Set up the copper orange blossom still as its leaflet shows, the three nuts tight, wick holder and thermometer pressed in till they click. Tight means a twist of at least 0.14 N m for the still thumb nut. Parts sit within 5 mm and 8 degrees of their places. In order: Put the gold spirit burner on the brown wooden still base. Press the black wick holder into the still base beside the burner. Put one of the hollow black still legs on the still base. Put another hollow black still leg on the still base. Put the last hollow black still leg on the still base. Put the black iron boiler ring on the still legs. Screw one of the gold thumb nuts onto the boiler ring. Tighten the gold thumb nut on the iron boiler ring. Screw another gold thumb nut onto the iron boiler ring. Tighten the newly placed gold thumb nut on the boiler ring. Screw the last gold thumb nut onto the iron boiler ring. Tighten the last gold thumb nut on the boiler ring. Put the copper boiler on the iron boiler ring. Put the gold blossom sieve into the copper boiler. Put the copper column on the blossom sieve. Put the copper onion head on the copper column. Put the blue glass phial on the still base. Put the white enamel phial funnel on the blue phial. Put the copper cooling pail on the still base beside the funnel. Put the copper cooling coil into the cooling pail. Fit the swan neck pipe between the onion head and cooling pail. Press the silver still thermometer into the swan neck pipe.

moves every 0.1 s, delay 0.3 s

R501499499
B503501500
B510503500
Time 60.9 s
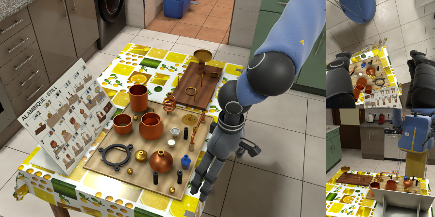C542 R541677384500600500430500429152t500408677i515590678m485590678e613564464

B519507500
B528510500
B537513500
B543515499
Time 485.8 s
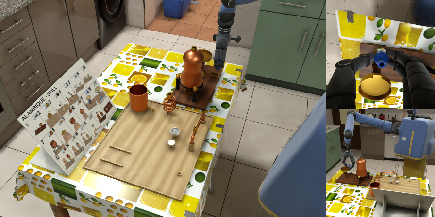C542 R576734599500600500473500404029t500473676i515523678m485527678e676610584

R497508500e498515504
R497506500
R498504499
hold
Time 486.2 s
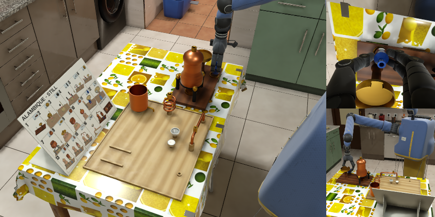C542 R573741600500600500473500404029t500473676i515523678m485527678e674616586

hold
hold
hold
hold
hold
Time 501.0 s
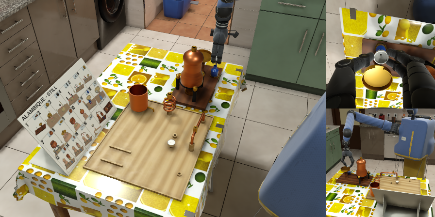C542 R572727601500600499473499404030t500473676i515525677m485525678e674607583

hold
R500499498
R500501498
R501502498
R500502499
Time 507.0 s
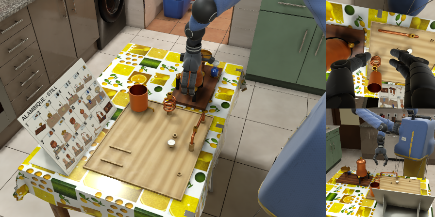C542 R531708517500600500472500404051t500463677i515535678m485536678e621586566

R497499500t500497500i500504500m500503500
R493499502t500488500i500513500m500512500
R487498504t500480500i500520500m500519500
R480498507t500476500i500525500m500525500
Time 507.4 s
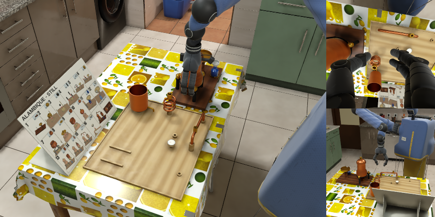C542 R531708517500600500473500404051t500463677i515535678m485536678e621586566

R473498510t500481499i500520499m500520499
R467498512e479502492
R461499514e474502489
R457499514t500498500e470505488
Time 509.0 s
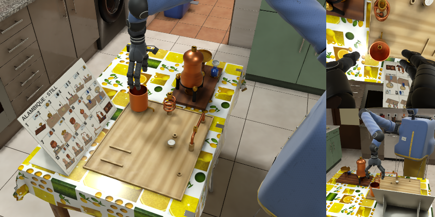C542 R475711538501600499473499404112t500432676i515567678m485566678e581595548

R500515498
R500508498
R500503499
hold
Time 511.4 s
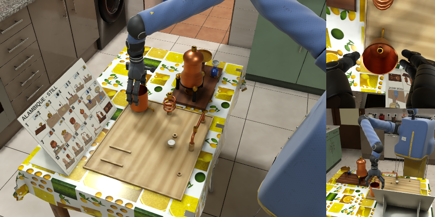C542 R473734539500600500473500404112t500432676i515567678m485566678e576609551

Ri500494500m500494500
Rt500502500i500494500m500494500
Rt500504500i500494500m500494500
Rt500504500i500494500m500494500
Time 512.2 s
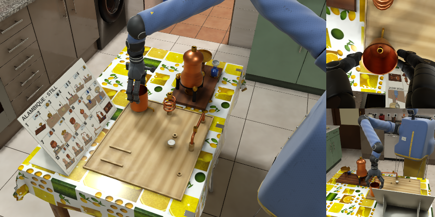C542 R473734539500600500473500404088t500441676i515552678m485552678e576609551

Rt500504500i500498500m500497500
Rt500512500i500492500m500491500
Rt500519498i500486498m500485498
Rt500521498i500484498m500483498
R500499499t500522498i500483498m500482498
R500497499
R500494499
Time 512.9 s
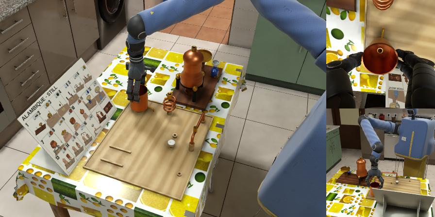C542 R473734539500600500473500404079t500446676i515547678m485548678e576609551

R500488499t500522497
R501482499e500490496
R501477499
R501474499
R501475501
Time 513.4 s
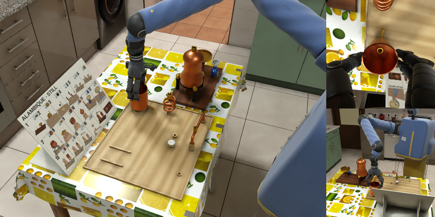C542 R473732539500600500473500404079t500446677i515547678m485548678e577608551

R501473503
R501469506
R503465509
R505464513e507483495
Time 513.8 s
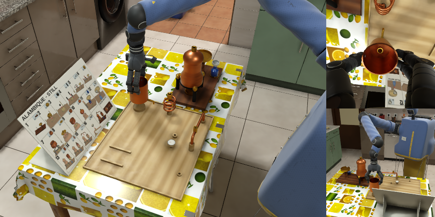C542 R474721540500600500473500404079t500446677i515547678m485548678e579602550

R508469517e508485497
R512477522e510490502
R517484530e514494508
R521489536e517497511
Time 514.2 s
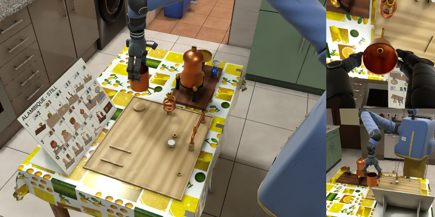C542 R475709544499600500473500404079t500446677i515547678m485548678e583594549

R523491539e518498512
R524492539e518499512
R524491538e518499512
R524491538e517500511
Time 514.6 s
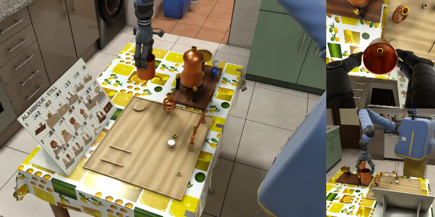C542 R483701559500600499473499404079t500446677i515547678m485548678e591589552

R524492538e516500510
R525494537e516501509
R527494535e517501509
R530494532e520501511
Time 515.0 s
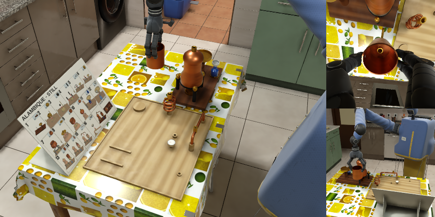C542 R494699577499600499473499404079t500446677i515547678m485548678e601588558

R531494527e521499511
R532495522e523499510
R534495518e525500510
R536495515e527499510
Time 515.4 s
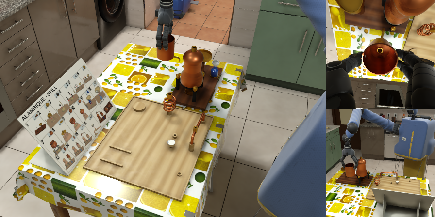C542 R507697593500600499473499404079t500446677i515547678m485548678e611587563

R537495513e529498509
R539496511
R543496508
R543496506
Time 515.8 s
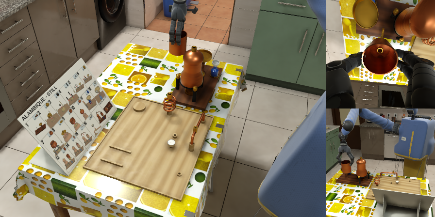C542 R522696602499600500473500404079t500446677i515547678m485548678e625585567

R541498505
R536499505e529500505
R531499503
R522500501
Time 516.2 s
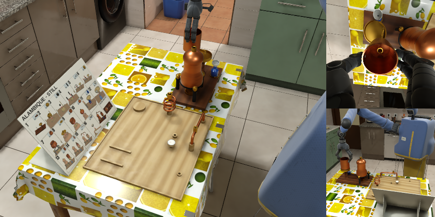C542 R541696606499600500473500404079t500446677i515547678m485548678e642584571

R513504500
R506508499
R502511499
R500510499
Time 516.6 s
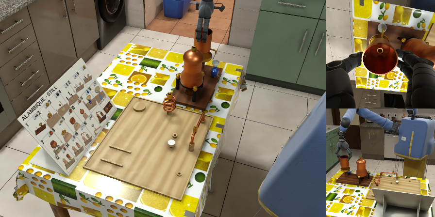C542 R553697608499600500473500404079t500446677i515547678m485548678e655584573

R500507498
R500503498
hold
R500498498
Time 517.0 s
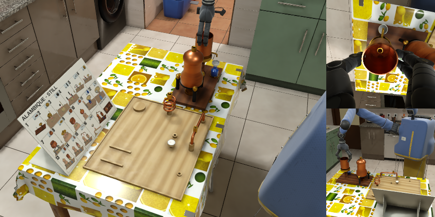C542 R554702608500600500473500404079t500446677i515547678m485548678e656587575

hold
hold
R500499498
R499501498
R499502498
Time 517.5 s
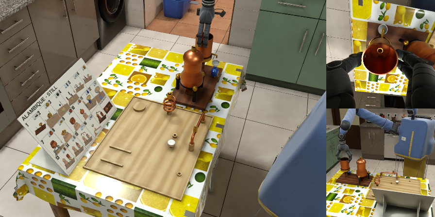C542 R554703608500600500473500404079t500446677i515547678m485548678e656588575

R499502498
R500502498
R500502498
R500503498
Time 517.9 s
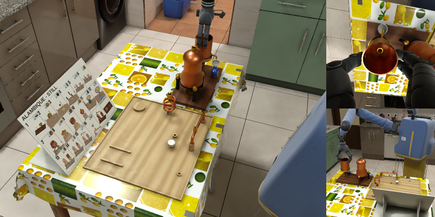C542 R554705607500600500473500404079t500446677i515547678m485548678e656588575

R500504498
R500503498
R500501498
Re500509504
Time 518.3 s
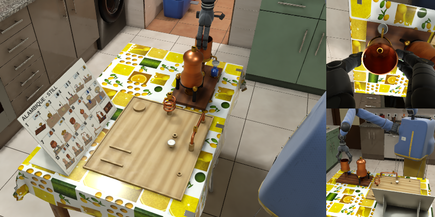C542 R554707607500600500473500404078t500446677i515547678m485548678e655589576

R500500499
hold
R500500498
R500501498t500517498i500488498m500487498
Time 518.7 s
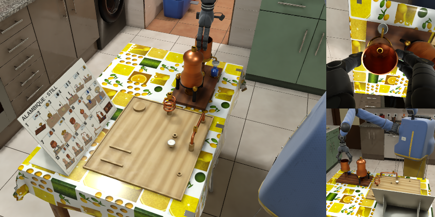C542 R554708607500600500473500404078t500446677i515546678m485548678e656591577

Rt500506500i500496500m500496500
Rt500499500i500501500m500501500
Rt500498500i500502500m500502500
Rt500498500i500503500m500503500
Rt500497500i500504500m500504500
Rt500488500i500515500m500513500
Ri500515500m500514500
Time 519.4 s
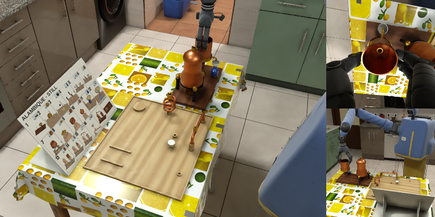C542 R554708607500600500473500404082t500444676i515548678m485549678e656592577

Rt500495500
hold
hold
hold
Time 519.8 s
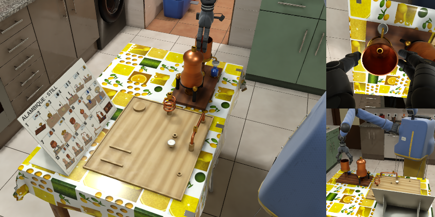C542 R554709607500600500473500404104t500434677i515560678m485561678e656592577

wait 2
R500496499
R500492499
R499487498
R499482498
R500477499
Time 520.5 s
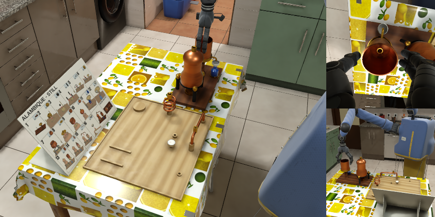C542 R554708607500600500473500404108t500434677i515564678m485565678e656592577

R500473499
R500475498e497489494
R500480498
R500485498
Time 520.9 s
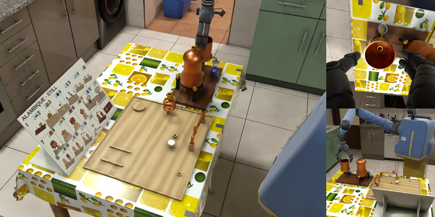C542 R554701608500600500473500404108t500434677i515564678m485565678e656589576

R500491499
R499495499
hold
R500498498
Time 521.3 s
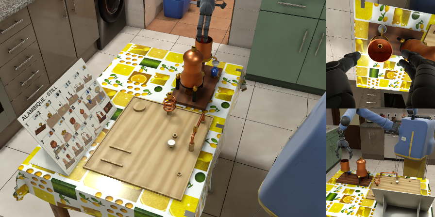C542 R554693607500600500473500404108t500434677i515564678m485565678e657584573

hold
hold
hold
R499496497500499500500t500511500i500491500m500492500
R499493496500497500500t500514500i500488500m500488500
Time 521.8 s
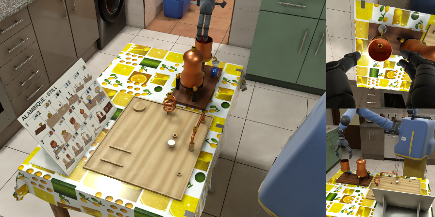C542 R554692607500600500473500404108t500434677i515564678m485565678e656584573

R498488494500495500500i500488500m500488500
R498482492500494500500i500488500m500488500
R496476489500491500500t500502500i500488500m500488500
R494473487500489500500t500503500i500488500m500488500e493485490
R491474483500487500500t500510500i500488500m500488500
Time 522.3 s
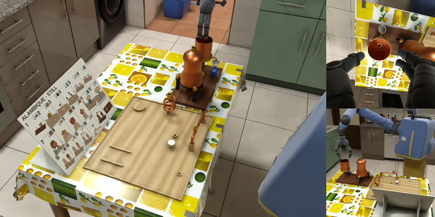C542 R553689606500600499477499403085t500446677i515554678m485554678e656582572

R488478477501486500500t500512500i500488500m500488500
R485487471500485499500t500512500i500489500m500488500
R482494467500485499500t500512500i500495500m500494500
R480498465500485500500t500504500i500499500m500499500e485494494
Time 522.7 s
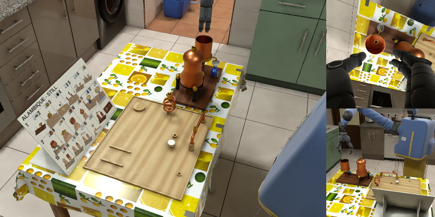C542 R550679601499600500493500400066t500451677i515539678m485540678e655576568

R480498464500485500500t500504499i500495499m500495499e485494494
R480498463500484500500t500504500i500498500m500498500e484495494
R480499462499484500500t500505500e483496494
R480499463499485500500t500501500e483496494
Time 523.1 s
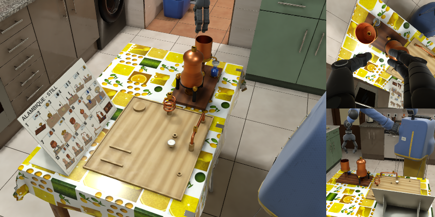C542 R543676588500600500516500401043t500465677i515530678m485530678e649571564

R479498462499485501500t500505499i500495499m500495499e482496493
R479499463499485501500t500501500i500500501m500499500
R480499464500484500500t500504499i500497499m500497499
R480498464500484500500t500500501i500502500m500502500
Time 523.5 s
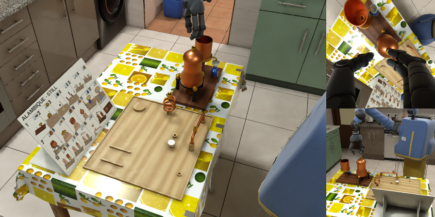C542 R534676572501600500540500408037t500469676i515528678m485528678e641568560

R480497463500485500500
R480497463499485500500e479495489
R479499465499485501500t500499500e479496488
R480501465500485501500
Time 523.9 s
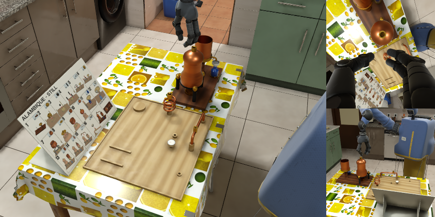C542 R525676558500600500558500419032t500472676i515526678m485526678e633565556

R482503467500485500500
R485506472499486500500
R488511478499488500500
R492516485500492501500
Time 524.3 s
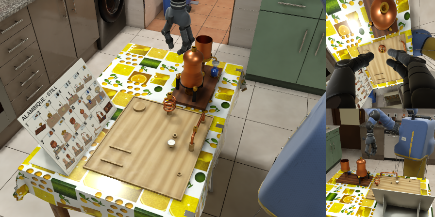C542 R515676541500600500577500437035t500470677i515528678m485528678e623562550

R495520490500496501500
R498525494500497501500e490513507
R499529496500497500500e490514508
R500531496500497500500e490517510
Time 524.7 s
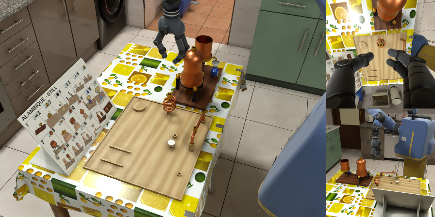C542 R509681531501600500587500451035t500470677i515528678m485528678e615564547

R500533497500497500500e491519510
R500532498500497501500e491519510
R500531498500497501500e491518510
R501531498500497500500
